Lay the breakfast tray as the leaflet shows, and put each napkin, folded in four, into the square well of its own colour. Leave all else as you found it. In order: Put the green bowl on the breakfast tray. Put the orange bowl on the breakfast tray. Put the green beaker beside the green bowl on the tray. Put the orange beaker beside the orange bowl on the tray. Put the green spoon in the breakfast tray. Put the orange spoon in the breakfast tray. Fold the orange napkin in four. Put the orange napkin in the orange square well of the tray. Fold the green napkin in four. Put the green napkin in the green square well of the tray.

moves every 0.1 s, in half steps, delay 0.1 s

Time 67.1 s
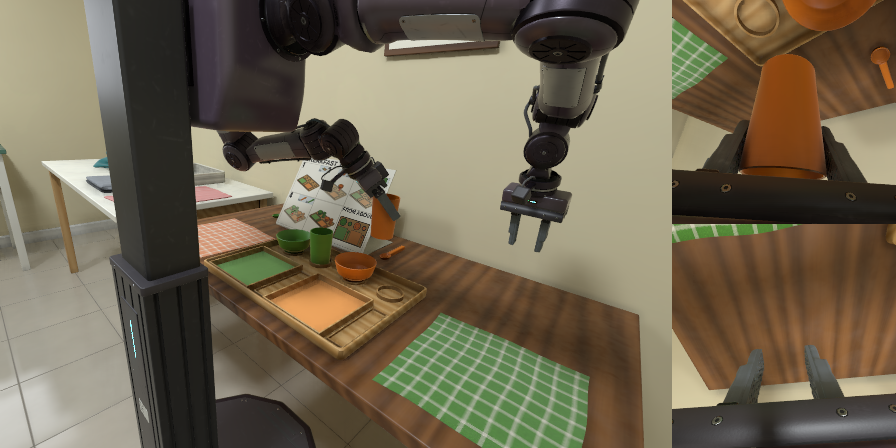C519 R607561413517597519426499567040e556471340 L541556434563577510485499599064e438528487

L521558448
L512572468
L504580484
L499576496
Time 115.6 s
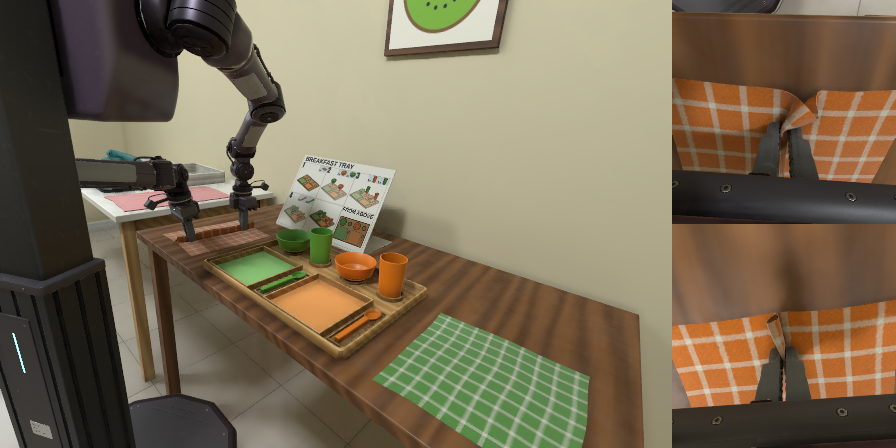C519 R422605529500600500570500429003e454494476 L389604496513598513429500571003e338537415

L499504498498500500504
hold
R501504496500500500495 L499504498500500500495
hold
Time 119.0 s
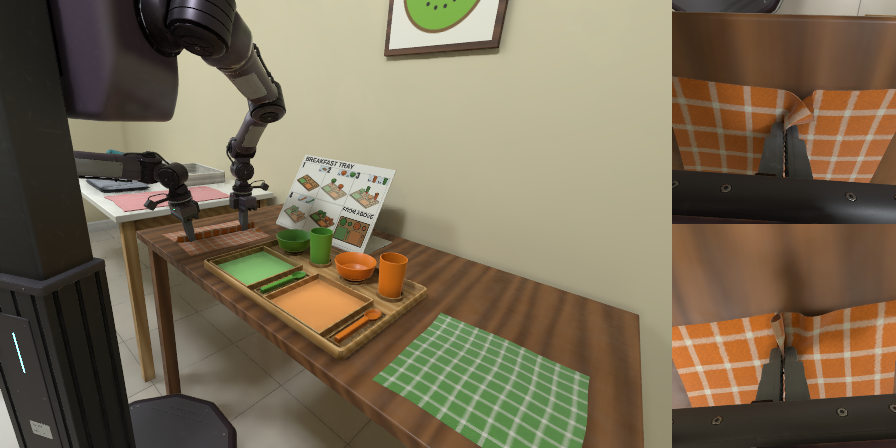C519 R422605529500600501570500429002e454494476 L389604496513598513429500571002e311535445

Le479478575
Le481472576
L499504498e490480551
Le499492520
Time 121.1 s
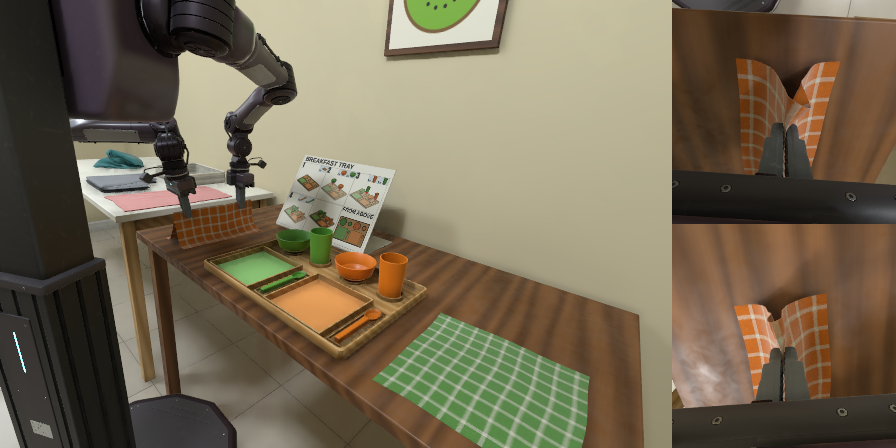C519 R418583533499600502572502431002e461481479 L386583498511598514427499569002e305515481

R481468510501498502500 L485468509501498502500e493446546
R481468512503498503500 L485470511501498502500e494450540
R483470512503498503500 L483472512501498502500e496452534
R480476516503498503500 L482474514503498505500e494458525
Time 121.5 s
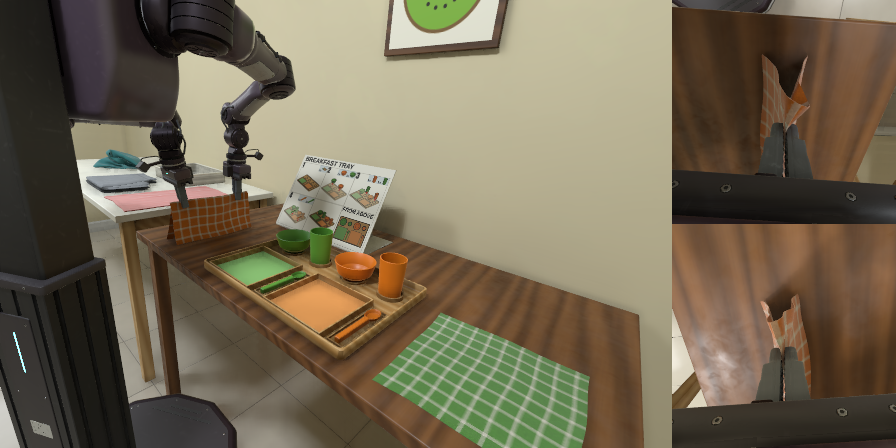C519 R414576535497600503574505432002e459478480 L383576501510598515426497568002e303504490

R477480519503498503500 L479478518503498505500e491464518
R472488520503498503500 L475486519503498503500e486466515
R472494520503498505500 L472494522503498503500e485468513
R475496519 L477496519503500505500e488474507
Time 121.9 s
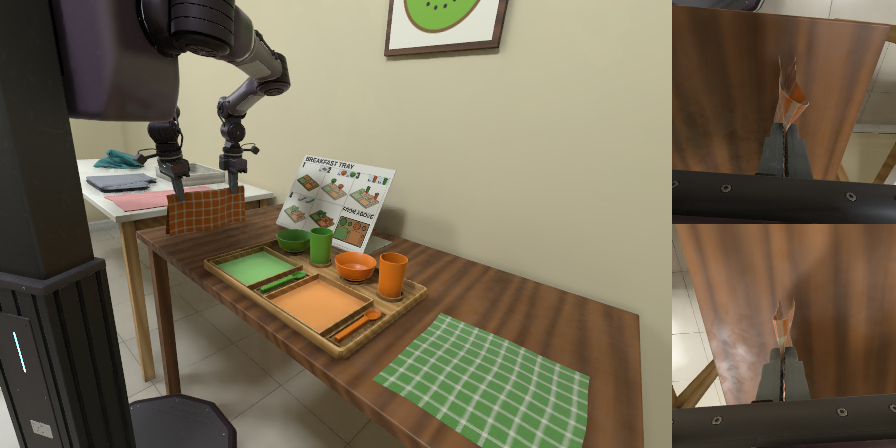C519 R409573540494600505574508434002e453477482 L378572505507598518425493566002e300496494

R482496516503500503500 L482496514e493478504
R485498509 L487498509503500503500e493482504
R491500504503500503500 L490498508e495486505
hold
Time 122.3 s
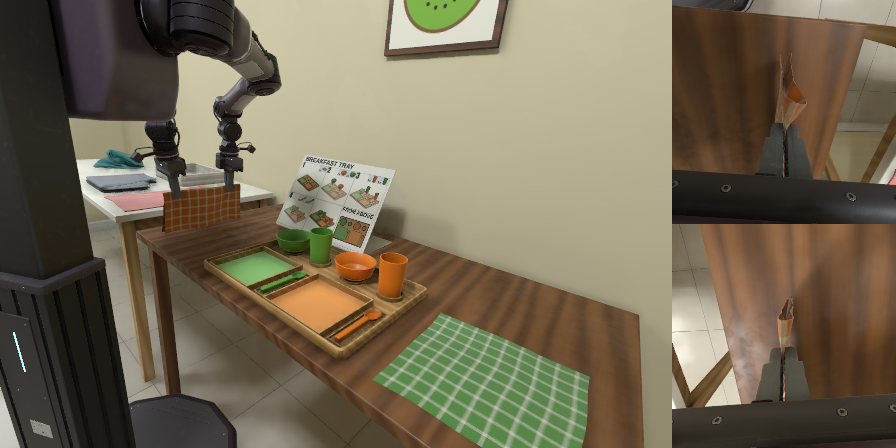C519 R404572544492599507574510434002e449477482 L374572509504598519426490566002e298492494

hold
hold
hold
hold
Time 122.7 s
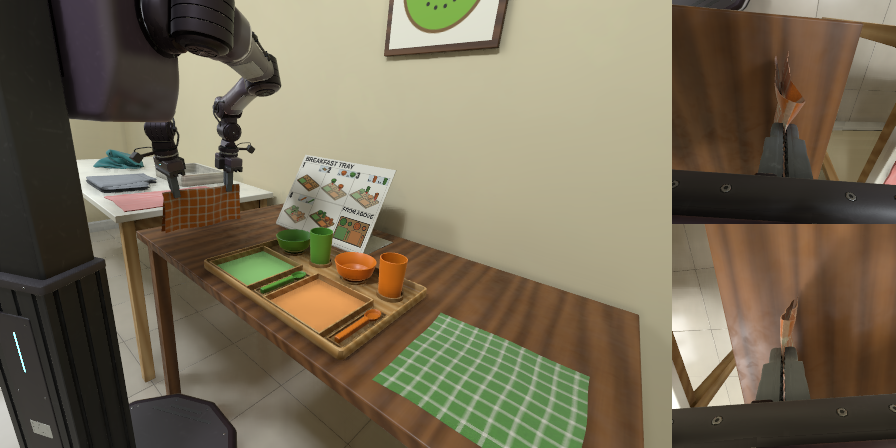C519 R404573544492599508574511434002e450477482 L373572509504598520426490566002e298492494

hold
hold
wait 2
R506502493 L505502495501498502500
R508506492501498502500 L508506492e516496510
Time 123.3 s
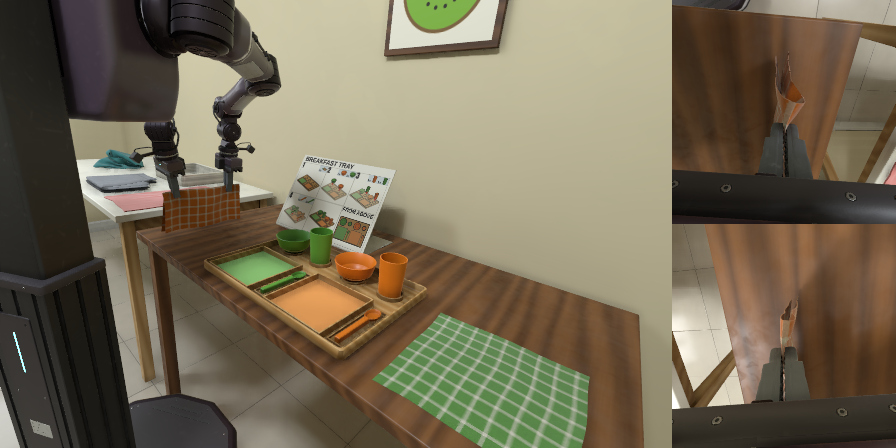C519 R404573544492599508574511434002e450477482 L373572509504598520425490566002e299492495

R513510489505498505500 L511510490503500505500e521492513
R514512487507500506500 L513512489507502506500e529496515
R516516483506502508500 L518518484507500506500e540496520
R519520482506500508500 L519520482506500508500e550494523
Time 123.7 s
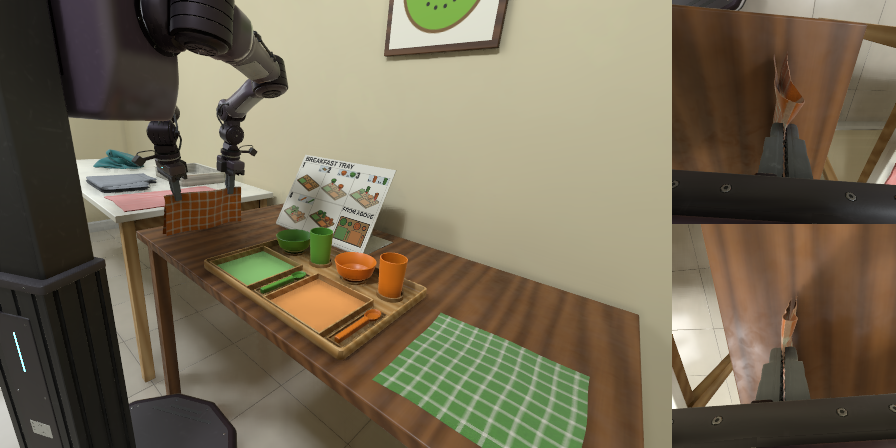C519 R406576542488599511574516435002e459479480 L376575507501597523426485566002e305491498

R521520482506500508500 L519520482508500508500e554492522
R521520482506500508500 L521520482508500508500e559492521
R519520482506500508500 L519520482506500508500e561494519
R519520480506500508500 L519520482506500508500e560494515
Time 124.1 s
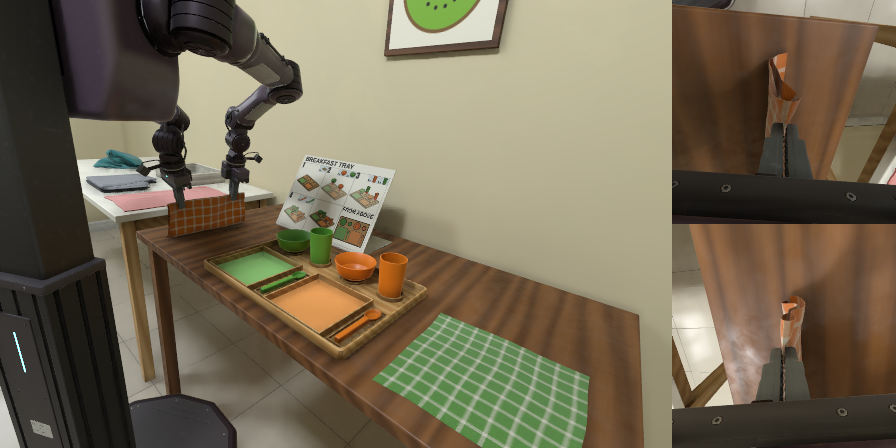C519 R411580539483597516573523436002e468482476 L380580504495596528427477564002e318489502

R519520482506500508500 L519522480506500508500e563494511
R518518484506500508500 L519522482506500508500e566492510
R519520482506500508500 L517520482504500507500e562492507
R520518484506500508500 L516518483505500505500e561492503
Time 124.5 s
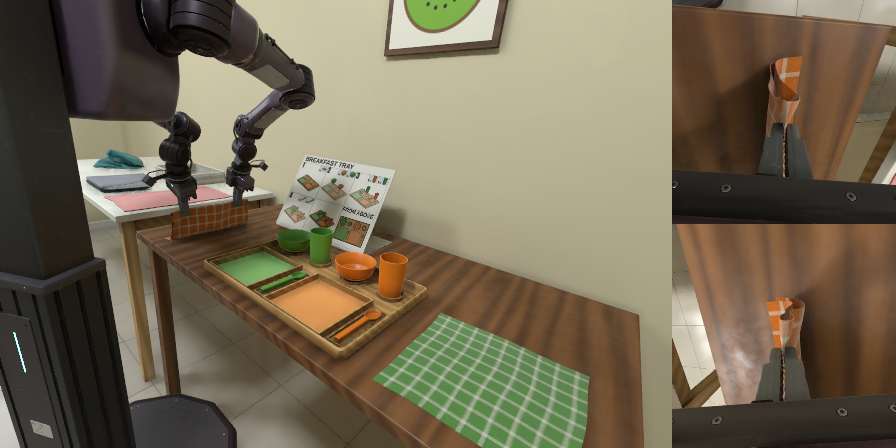C519 R415585535478595520571530437002e476485471 L384585500490594533428470563002e332488504

R519520482506500508500 L516518483507500506500e564494499
R519522480507500506500 L519518482506500508500e565498493
R519520480507500506500 L519518482504500507500e559506488
R519520480504500507500 L517520482505500505500
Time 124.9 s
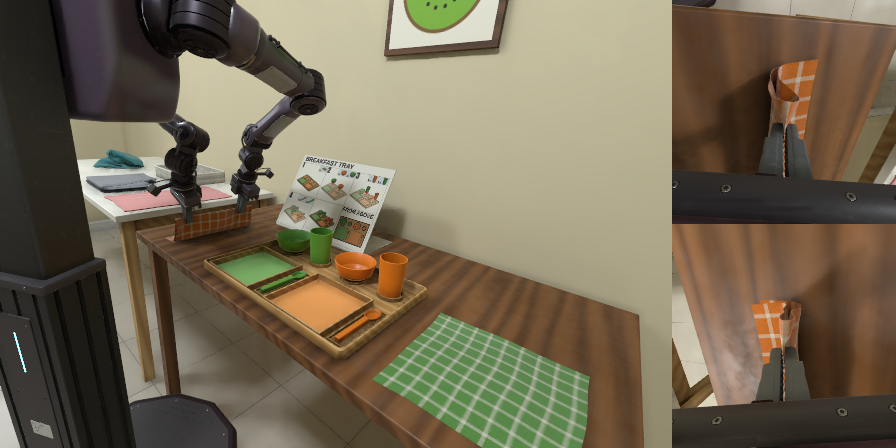C519 R419589532473593524570536438002e482487467 L387589497486592536430465562002e343487503

R517518482504500507500 L517518480505500505500
R517518482505500505500 L519516480505500505500
R519518480505500505500 L519518480505500505500
R521516481505500505500 L519518480505500505500
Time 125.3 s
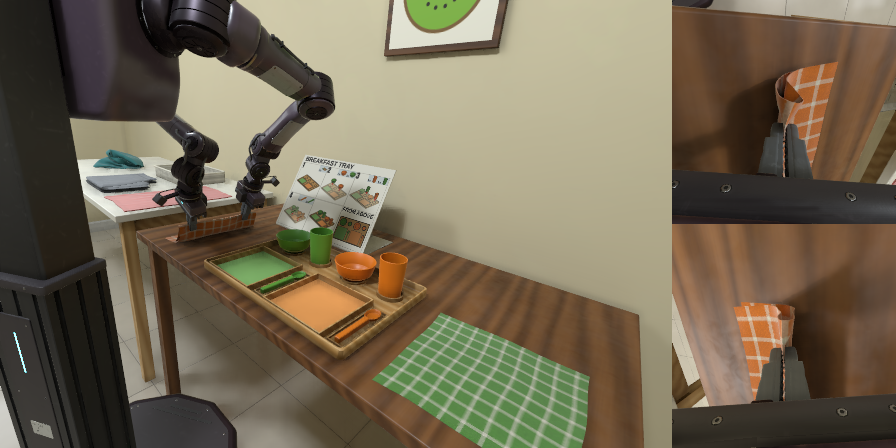C519 R423594528468591528568542440002e488490461 L392594493481590540432459560002e355493498

R519516480505500505500 L519516480505500505500
R519516480 L519516480505500503500
R521518481503500503500 L519516480505500503500e541510475
R519516482505500505500 L519514480503500503500e543504476
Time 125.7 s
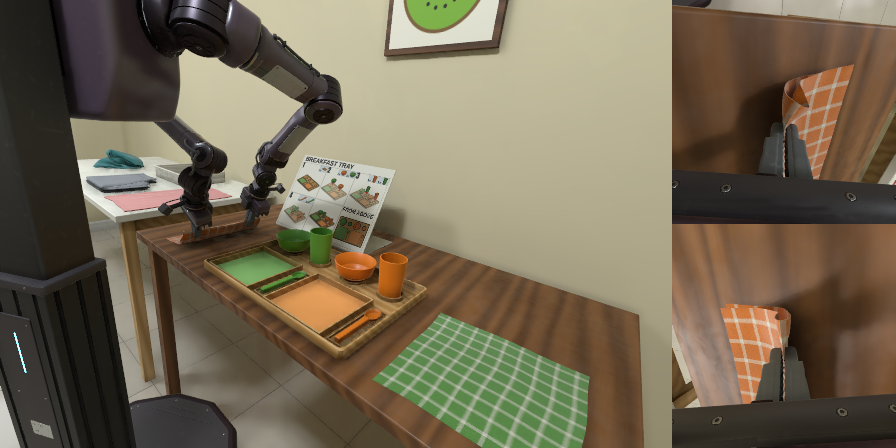C519 R428598524465589531566546441002e493492456 L397598488478587543433454558002e364497492

R517512482 L517514482503500503500e537504476
R513510482503500503500 L514512485503500505500e528506478
R507506487 L508506492e518504486
R506504493501500502500 L501502494
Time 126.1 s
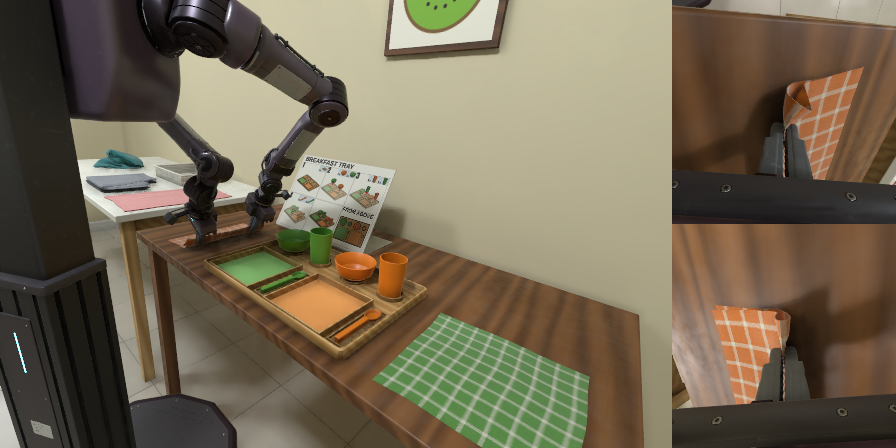C519 R432602520463587533565550443002e495493452 L401601485475586545435451557002e371498487

R503502497 L499500496
L499500498
hold
hold
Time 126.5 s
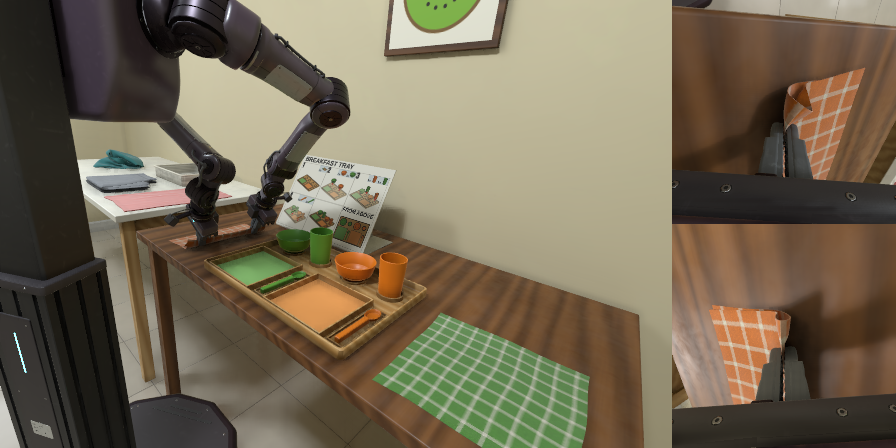C519 R433602520462586533565550443002e496493451 L401601485475586545435451557002e371498487

hold
hold
R496498499 L496498499
R494498501
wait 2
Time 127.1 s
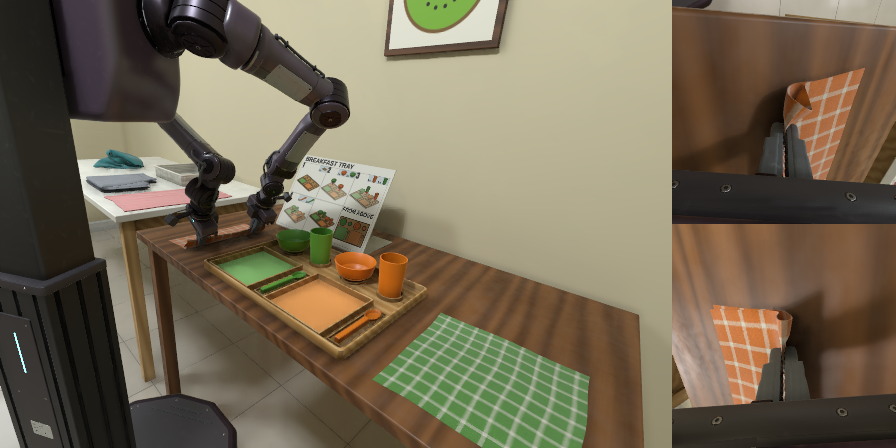C519 R432602520462586533565550443002e495493452 L401601485475586545435451557002e371498487

hold
R499498498500500500518 L499500498500500500518
hold
L496498499
R498498500
hold
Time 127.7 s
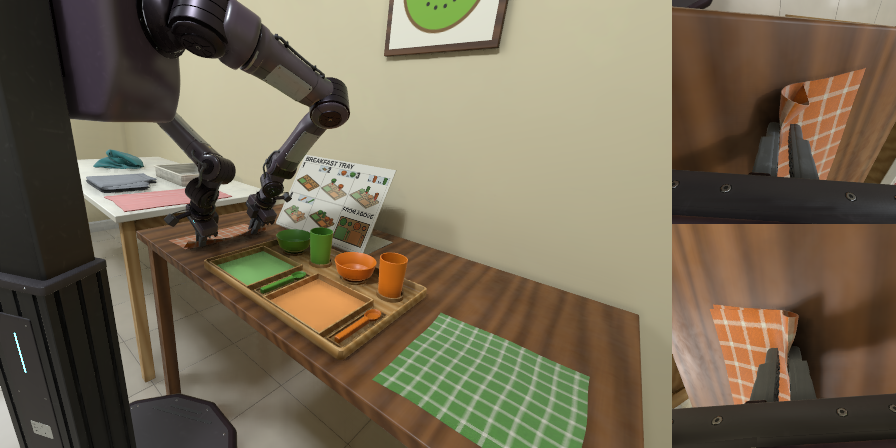C519 R432602520462586533565550443020e495493452 L401601485475586545435451557020e371498487

hold
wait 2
R501496494500500498500 L501498494499500498500
R506496491499500496500 L504496491
R511494488495500495500 L509492490497500495500
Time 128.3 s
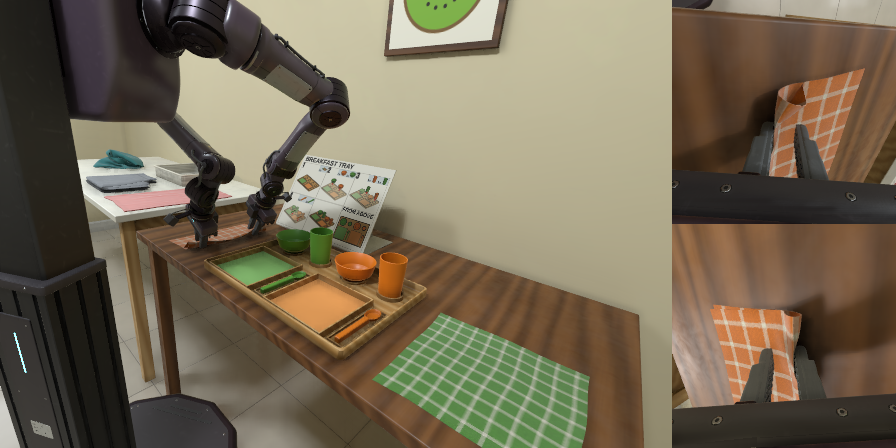C519 R433602519463587533565550443020e496493451 L402601484476586544434452558020e371498487

R512490486493500494500 L514492487494500492500
R514488485494500492500 L516490483492500492500
R517486482492500490500 L517486482492500490500
R519484482491500487500 L517482482491500487500
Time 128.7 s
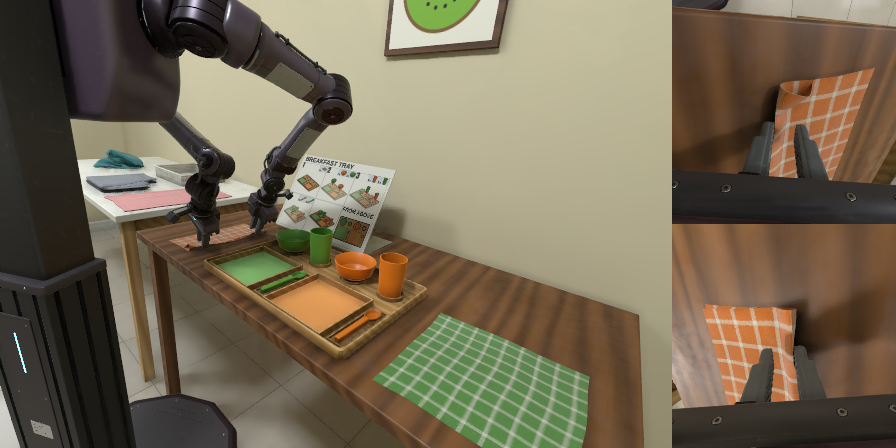C519 R436600516467590529567544440020e498490451 L405599481480589540432458560020e369497489

R516482483489500487500 L516480483489500487500
R514480485489500487500 L514480485489500487500
R509476490489500487500 L511476488491500487500
R506474491489500487500 L506472491491500487500
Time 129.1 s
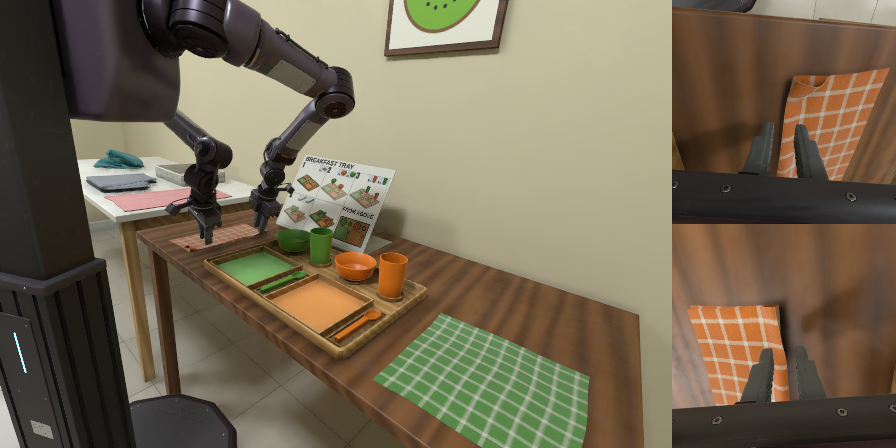C519 R440596513475594522570534437020e498487452 L409596478488593534429468563020e366495493

R503472495491500487500 L503472495491500487500
R501472496490500489500 L501472496490500489500
R499472498490500489500 L499472498490500489500e470478521
R498470500492500490500 L496474499492500490500
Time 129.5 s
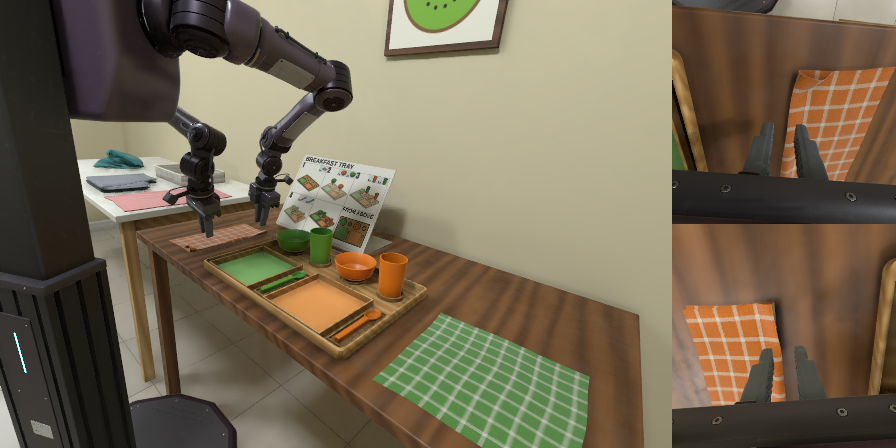C519 R441591512484598515573522435020e496483456 L410590477496596527426479565020e359491497

R498470500492498490500e482480524 L498472501492500492500
R498474500494500492500e482480522 L496474499494500492500
R498478500494500492500 L496480499496500493500
R497484497495500495500 L496486499495500495500
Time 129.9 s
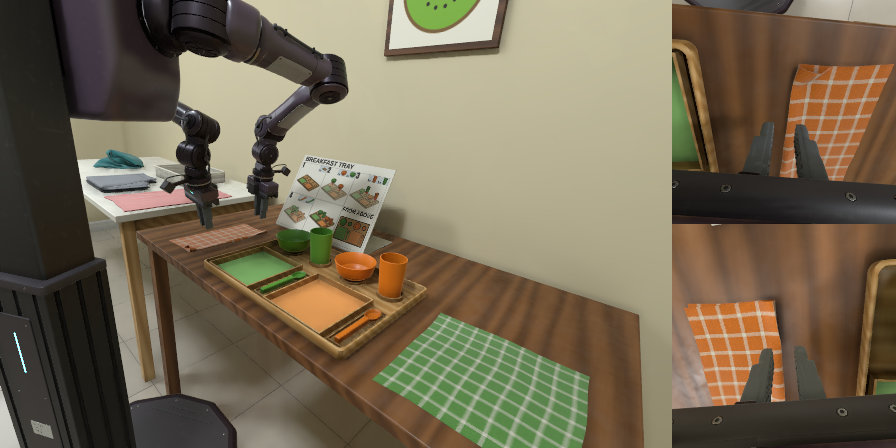C519 R441585512490599509574513434020e493479460 L410584477503598521425488566020e352487501

R497488497497500497500 L498488500497500497500
R499492498499500498500
R498496500
hold
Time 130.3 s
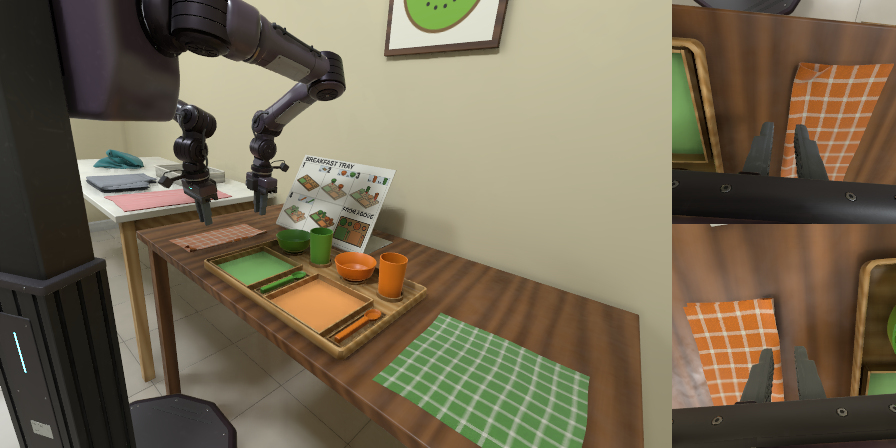C519 R441582512493600506575509434020e492478462 L410581477505598518425492566020e349485503

hold
R497498497500504500505 L493500502500504498505
R497498495498510501506 L490500508499510498506
R498498493496514501500 L486500513499516498500
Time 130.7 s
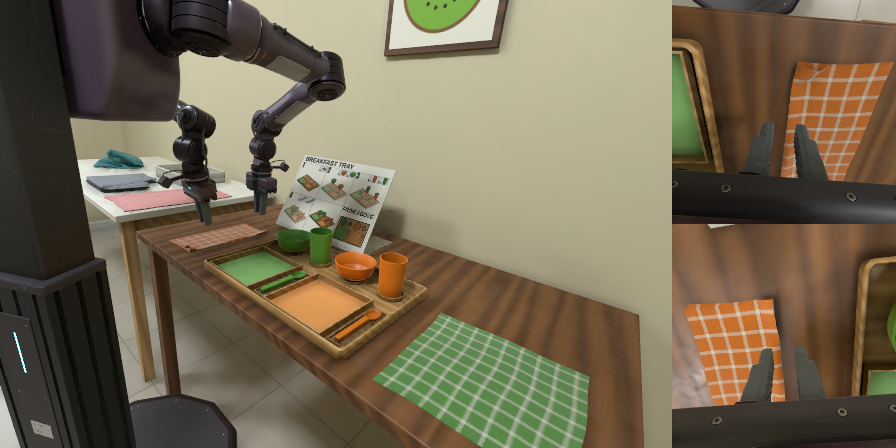C519 R441582512493600506572509431020e492478462 L409582478507598518428493569020e347485503

R498498493496520501512 L484500517499520498512
R496498491495524503500 L481502520499524496500
R495496488495528503507 L478502523499528496506
R495496486495530503500 L477502527499530496500
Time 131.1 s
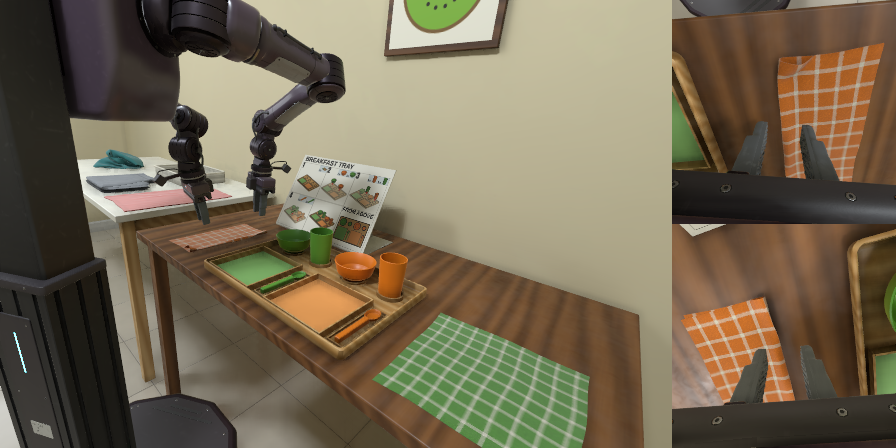C519 R440582511492600504558508419039e492479461 L405582483512598515441495581038e338482506

R497498489495530503505 L477502527499530496506
R496498491495530503500 L475500527499530496500
R496498491493530502505 L475500525497530495505
R494500490495530503500 L479502526499530496500e463478501
